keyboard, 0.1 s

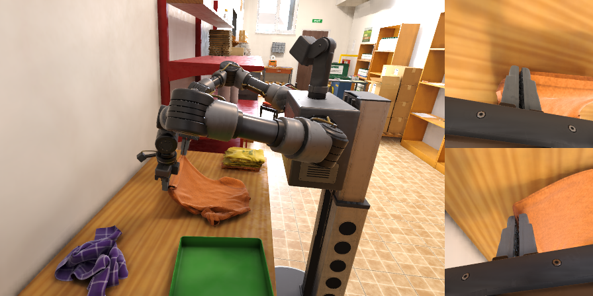R -160 472 1152, -17 97 -19, 98 14 -14, 4. L -190 495 867, -10 97 22, 10 -21 97, 3. Base. Camera 1414, 2 36 93, 100 -4 0

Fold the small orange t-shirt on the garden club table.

R> a12 f10 w2 j1 x3 L> a10 f9 w1 j1 x3
